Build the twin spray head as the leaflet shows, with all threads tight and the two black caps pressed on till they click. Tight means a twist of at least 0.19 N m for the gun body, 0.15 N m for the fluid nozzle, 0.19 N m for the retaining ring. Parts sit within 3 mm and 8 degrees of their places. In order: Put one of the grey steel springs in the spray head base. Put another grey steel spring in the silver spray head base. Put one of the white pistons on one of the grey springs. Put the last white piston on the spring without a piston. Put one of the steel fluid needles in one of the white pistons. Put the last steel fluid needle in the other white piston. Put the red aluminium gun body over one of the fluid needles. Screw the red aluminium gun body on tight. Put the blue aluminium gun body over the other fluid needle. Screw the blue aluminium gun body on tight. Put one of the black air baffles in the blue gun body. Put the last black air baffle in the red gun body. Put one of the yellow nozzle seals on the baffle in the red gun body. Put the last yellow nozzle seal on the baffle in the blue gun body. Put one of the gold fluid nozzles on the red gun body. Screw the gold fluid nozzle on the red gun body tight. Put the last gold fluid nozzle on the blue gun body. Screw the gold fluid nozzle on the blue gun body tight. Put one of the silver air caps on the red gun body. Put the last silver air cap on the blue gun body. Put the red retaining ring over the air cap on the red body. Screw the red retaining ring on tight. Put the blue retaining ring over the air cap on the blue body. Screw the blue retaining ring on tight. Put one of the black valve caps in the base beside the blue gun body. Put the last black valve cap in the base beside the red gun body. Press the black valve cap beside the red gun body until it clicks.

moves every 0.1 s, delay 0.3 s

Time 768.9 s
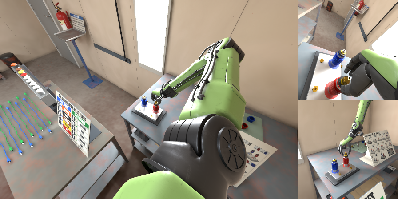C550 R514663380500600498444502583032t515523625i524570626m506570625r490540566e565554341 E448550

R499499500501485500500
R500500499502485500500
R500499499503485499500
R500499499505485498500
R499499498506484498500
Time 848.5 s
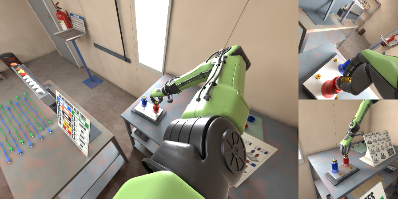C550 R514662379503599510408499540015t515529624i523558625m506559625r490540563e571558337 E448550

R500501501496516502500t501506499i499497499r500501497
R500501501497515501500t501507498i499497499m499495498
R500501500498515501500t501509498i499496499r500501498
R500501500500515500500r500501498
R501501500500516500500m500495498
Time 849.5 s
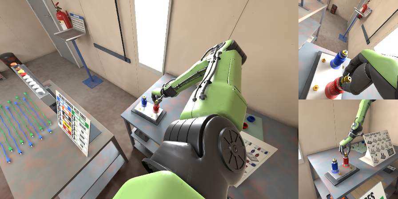C550 R514663380500600498444501583013t514530624i524558625m506560625r490543556e567555340 E448550

R501501499501516501500i499497499m500495499
R501501499501515503500t501507498m500495498
R501501499500515505500t501508498m500494498
R502501499499515506500
R502501499499513506500
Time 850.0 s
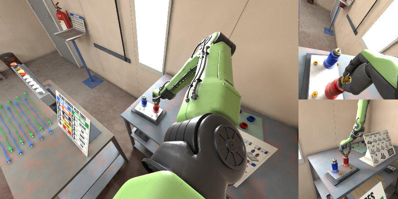C550 R514663380498600500468500595014t515530624i524558625m506560625r490543556e558551345 E448550

R501501499499507504500
Rt501505499i500498499m499496499
Rt500501500i500499500m500499500
Rt500499500i500501500m500501500
Rt500497500i500503500m500503500
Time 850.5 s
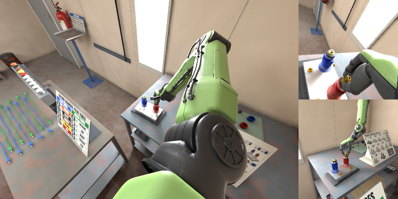C550 R514663380489599500488498599014t515530624i524558625m507560625r490543556e554550346 E448550

R500500499500500500500t500496500i500504500m500503500
Rt500494500i500509500m500508500r500499502
Ri500509500m500508500r500499505
Rt500498500r500499505
Rr500499506
Rr500499505
R500500500500498498500r500499504
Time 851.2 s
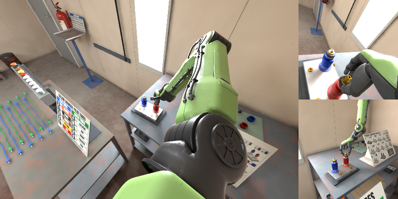C550 R514663380489599500488498599029t515523624i524567625m507568626r490542558e555550346 E448550

R499500500500492495500
R498499500500487493500r500500501
R498499500500485494500
R499499500500485495500
R500500500499484497500
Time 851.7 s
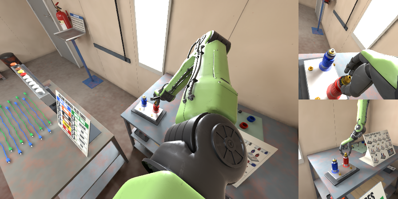C550 R514663380492600500483499599032t515523624i524570625m507571626r490540565e554550346 E448550

R500499500499484498500
R500499500499485500500
R500499499500485501500
R500500499501485501500
R500500499501484500500
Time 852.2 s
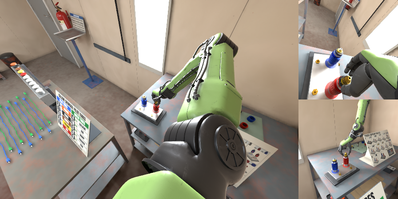C550 R514663380500600499457502590032t515523624i524570625m507571626r490540566e560552343 E448550

R500501500500484500500
R500500500500485500500
R500500500501485500500
R500499499502485499500
R500499499503485499500
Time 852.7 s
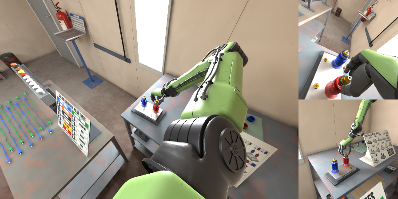C550 R514663380500600499433501575032t515523624i524570625m507571626r490540566e568556339 E448550

R499499499504485498500
R499499499505484498500
R499500499505484498500
R500500499506485498500
R500500499505487498500
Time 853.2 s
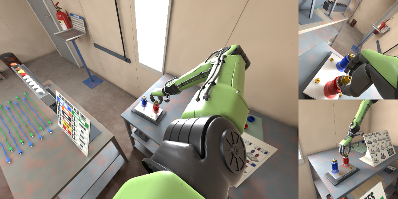C550 R514663380502600503416500554032t515523624i524570625m507571626r490540566e570558338 E448550

R500499499503493499500
hold
hold
hold
Rt500505500i500495500m500494500
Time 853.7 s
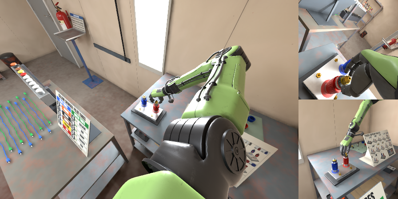C550 R514662379503599513406499533032t515523624i524570625m507571626r490540566e571558337 E448550

hold
Ri500495500m500494500
Rt500504500i500495500m500494499
Rt500504500i500495500m500494500
Rt500504500i500495500m500495500
Rt500499500i500495500
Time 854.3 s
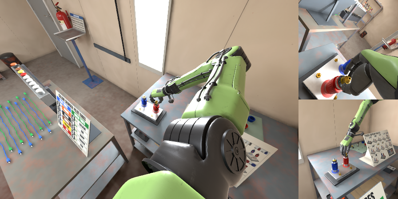C550 R514663379503599513406499533022t515528624i524565625m507565626r490540566e571558337 E448550

Ri500495500m500500499
Rt500503499i499499499m500498499
Rt501509498i499498499m499496498r500500499
R500500499499502500500i499497498m499495498r500500497
R500500500497508501500
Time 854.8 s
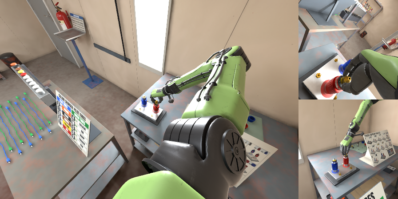C550 R514662379503599513406499533016t515528625i524559626m507560626r490540566e571558337 E448550

R500500501495513502500r500500497
R500500501494515502500r500500497
R500500501494515502500
R500501501495516502500r500501497
R500501501496516502500
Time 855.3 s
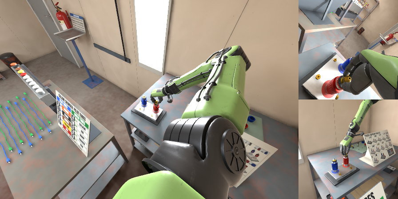C550 R514663379503600508409499542013t514530624i524558625m506559625r490540562e571558337 E448550

R500501500497515501500
R500501500498515501500t501508498r500501498
R500501500500515500500t501509498i499496499m500495499
R500500500500515500500t502510498r500501498
R500500500499516500500i499496499
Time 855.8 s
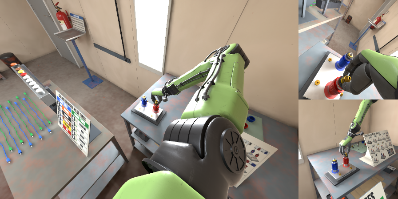C550 R514663380501600500425501566013t514530624i524558625m506559625r490541559e569557339 E448550

R500500500499516500500m500495498r500501499
R500500500500515500500
R500500500500515500500
R500500499501515500500
R500501499501515501500t501507498i499497499m500496498
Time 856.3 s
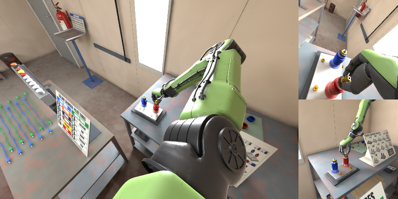C550 R514663380500600498446501584013t514531624i524559625m506559625r490543556e565554341 E448550

R500501500501516503500
R501501500500516505500t502508498i499496499r500499501
R501501499500515507500t502509498
R501501499499513506500t502510497m500495498
Ri499495498r500501499
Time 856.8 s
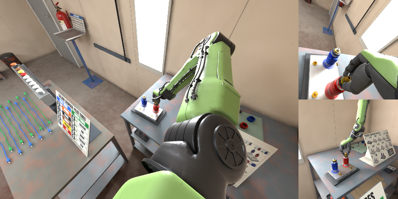C550 R514663380497600500471500596013t514531624i524559625m506559625r490543556e556550345 E448550

R500500500500502501500t501506499i500497499m500497499r500500499
R500500500t500501500i500499500m500499500r500499500
Rt500499500i500501500m500501500r500499501
Rt500497500i499503500m500503500
Rt500496500i499504500m500504500
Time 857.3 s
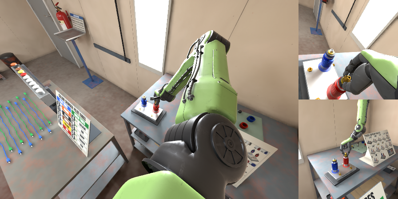C550 R514663380490599501488498599013t514531624i524559625m506559625r490543556e554550346 E448550

Rt500494500i500508500m500508500r500500501
Rt501495500i500509500m500508500r500499505
Rt501497500m500506500r500498506
Ri500503500r500499506
Rr500500504
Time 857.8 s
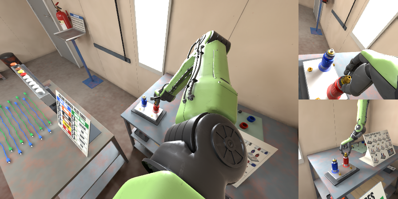C550 R515663380490599500488498599026t514525624i523566625m506566625r490542557e554550346 E448550

R499500500500498499500r500500503
R499500500500492496500
R499500500501487494500
R499499499500485493500e508501497
R499499499499485495500e509501496
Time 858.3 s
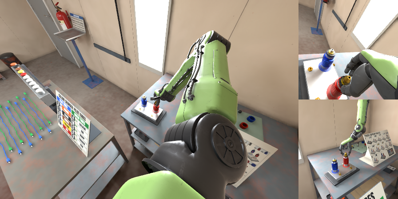C550 R514663380491600500486499599032t514523624i523570625m506570625r490540565e554550346 E448550

R498499500499484497500e514503494
R499500500499484498500e520508491
R500499500499484500500
R500499500500485501500
R500500500501485501500
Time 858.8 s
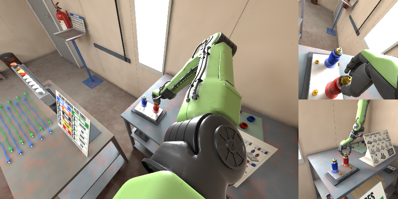C550 R514663380500600499459501591032t514523624i523570625m506570625r490540566e559551344 E448550

R500501499501485500500
R500501499501485500500
R499500499500485500500
R499499500500484500500
R500499499501484499500
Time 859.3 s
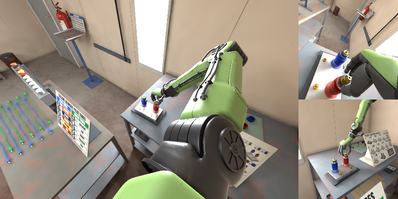C550 R514663380500600499436501577032t514523624i523570625m506570625r490540566e568556340 E448550

R500499499503485499500
R500499499505485498500
R500499499506485498500
R500499498506485498500
R499499498506485498500
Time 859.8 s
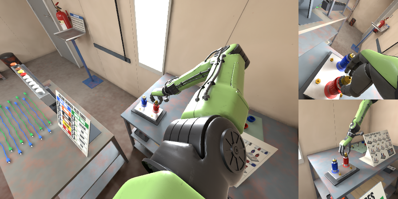C550 R514663379502600502417500556032t514523624i523570625m506570625r490540566e570557338 E448550

R499500498505487498500
hold
R500500500
R500499500500500500500
hold
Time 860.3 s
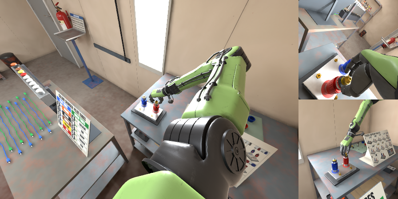C550 R514663379503599513406499534032t514523624i523570625m506570625r490540566e571558337 E448550

hold
R500500500t501505500i500495500m500495500
hold
Rt500505500i500495500m500495500
Rt500504500i500494500m500495500
Rt500504500i500495500m500495500
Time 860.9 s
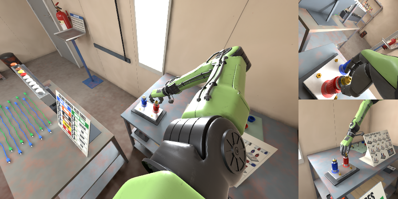C550 R514663379503599513406499533030t515524624i523569626m506569625r490540566e571558337 E448550

Rt500504500i500494500m500495500
Rt500499500i500494500m500495500
Ri500494500m501500500
Rt500505499i500498499m500499499
Rt501511497i499498498m500497498r500500498
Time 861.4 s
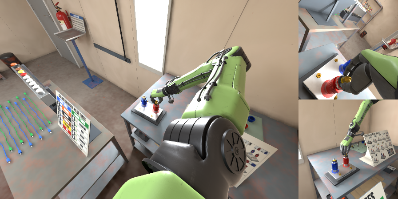C550 R514663379503599513406499533016t515530625i524560626m506561625r490540566e571559337 E448550

R501500500499502500500t501511498r500500497
R500500501497507501500t501509498
R499500501495513502500t501507498r500500497
R499500502494515502500i499496499r500500497
R500500502494516502500
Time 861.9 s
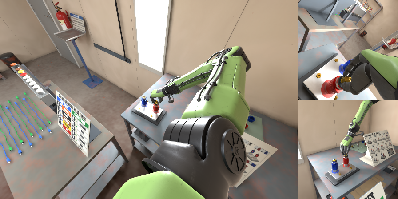C550 R514663379503599512406499534014t515531624i524559625m506561625r490540564e571558337 E448550

R500501502495516502500t501508498r500501497
R500501501496515502500
R500501501497515501500i500497499r500501498
R500501501498515501500t501510498m499496499r500501498
R500501500500516500500i499496499
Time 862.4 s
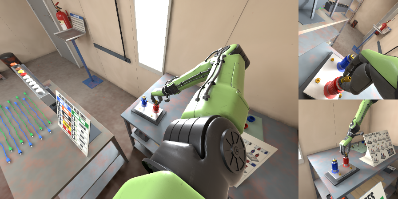C550 R514663380502600502418500557014t515530624i523558625m507560625r490541560e570557338 E448550

R501500500500516500500t501511497r500501498
R501500500499515500500r500501499
R500500501499515500500m500495498
R500500501499515499500
R500500501500516499500
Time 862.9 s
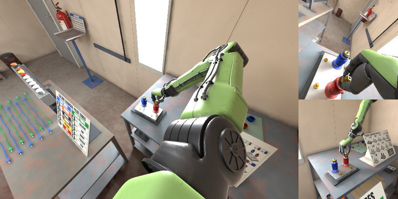C550 R514663380500600499437501577013t515531624i524559625m506560625r490542557e568556340 E448550

R500501500501516500500
R500501500501515502500
R501500500501515503500
R501500500501515505500
R501501500500516506500
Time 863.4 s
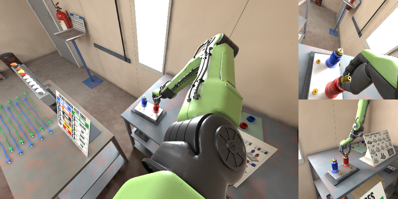C550 R514663380500600498458502591013t516531624i523559626m506560625r490543556e559551344 E448550

R501501500499513506500
R501500499499507504500
Rt500506499i500497499m500498499
Rt500501500i500499500m500499500
Rt500498500i500501500m500501500
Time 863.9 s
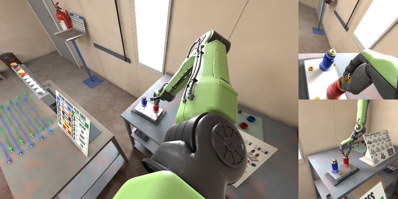C550 R514663380491600501486498599013t515531624i523558626m506560625r490543556e554550346 E448550

Rt500497500i499503500m500502500
Rt500496500i499504500m500503500
R500500500t500494500i500509500m500507500r500499501
Ri500509500m500508500r500499505
Rr500499505
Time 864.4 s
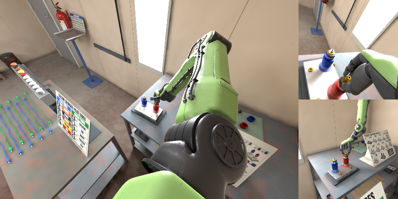C550 R514663380489599500488498599018t515528624i523561626m506562625r490543556e555550346 E448550

R500500500r500499505
Rr500499505
R500500500500498499500r500499504
R499499500501492496500r500499503
R498499500501487493500
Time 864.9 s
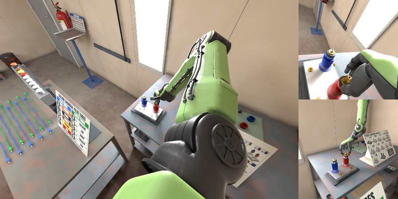C550 R514663380489599500488499599032t515523624i523571626m506570625r490541562e555550346 E448550

R498499500500485493500
R499499501499485495500
R499499500499485497500
R500499500499484498500
R501499500499484500500
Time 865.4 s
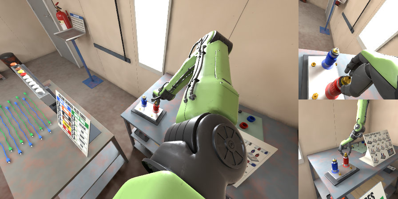C550 R514663380498600500470500595032t515523624i523571626m506570625r490540566e556550346 E448550

R500500500500485501500
R500500500501485501500
R499500499501485500500
R500500500500485500500
R500500499500484500500
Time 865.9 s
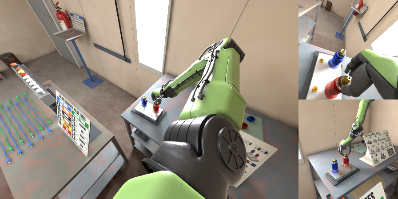C550 R514663380500600499445501583032t515523624i523571626m506570625r490540566e565554341 E448550

R500500499501484500500
R500499499502485499500
R499499499503485499500
R499499499504485498500
R499499499505485498500
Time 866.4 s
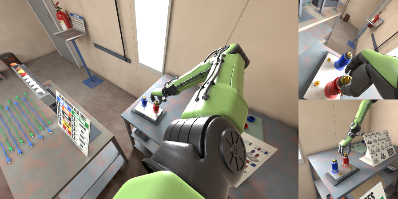C550 R514663380501600500424500565032t515523624i523571626m506570625r490540566e570557338 E448550

R500499498505485498500
R500500498506485498500
R500500498505487498500
R500500499503493499500
hold
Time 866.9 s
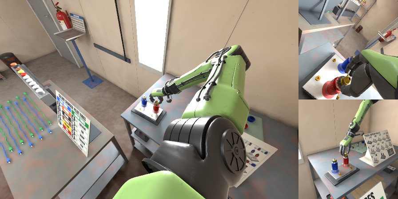C550 R514663379503600509409499542032t515523624i523571626m506570625r490540566e571558338 E448550

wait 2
Rt500505500i501494499m501495500
hold
Ri500494500m500495500
Rt500504500i500496500m500495500
Rt500504500i500496500m500495500
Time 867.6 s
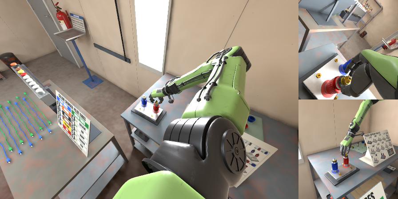C550 R514663379503599513406499533030t515524624i523569626m506569625r490540566e571558337 E448550

Rt500504500i500495500m500495500
Rt500499500i500495500m500495500
Ri500495500m500499500
Rt500504499i500499499m500499499
Rt501510498i499499499m500497498r500500499
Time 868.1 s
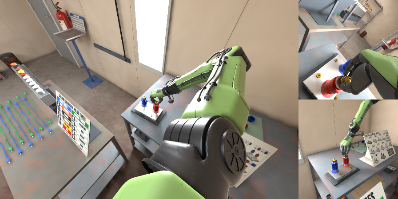C550 R514663379503599513406499533017t515529625i524561625m506561625r490540566e571558337 E448550

R501500500499502500500i499499499r500500497
R500500501497508501500i499498499
R499500501495513502500t500507498i499497499r500500497
R500500502494515502500m499496498r500500497
R500500502494515502500
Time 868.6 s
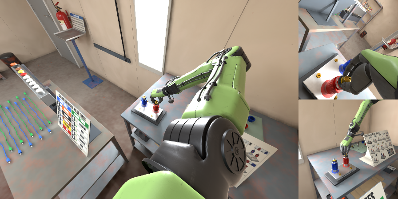C550 R514663379503599512406499534014t515530624i524560625m507560625r490540565e571558337 E448550

R500500502495515502500r500501497
R500501501496515502500
R500501500497516501500
R499501500498516500500r500501498
R499500500500515500500
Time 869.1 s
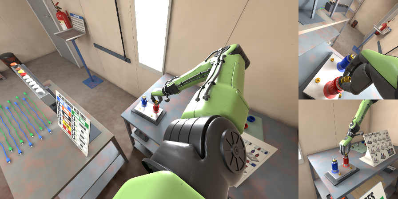C550 R514663380502600502418500557014t515530624i523559625m506560625r490540560e570557338 E448550

R500500500500515500500t503509498i500497499r500501499
R500500500499516501500t503510497i500497499r500501499
R500500500499516500500m500496499
R500500500500515499500t503510498i499496499r500501499
R499500500500515499500
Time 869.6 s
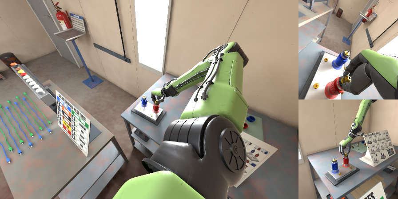C550 R514663380500600499436501577013t514530624i523559625m506560624r490542557e568556339 E448550

R499500500501515500500
R500500500501515502500
R501501500501515503500
R501501500500516505500
R501501500500516507500
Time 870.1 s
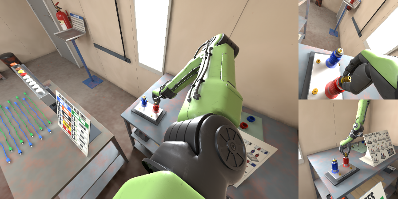C550 R514663380500600499460501592013t514531624i524559625m506559625r490543556e559551344 E448550

R501500500499513507500
R501500500500507504500
Rt501506498i500497499m500498499
Rt500501500i500499500m500499500
Rt500499500i500501500m500501500
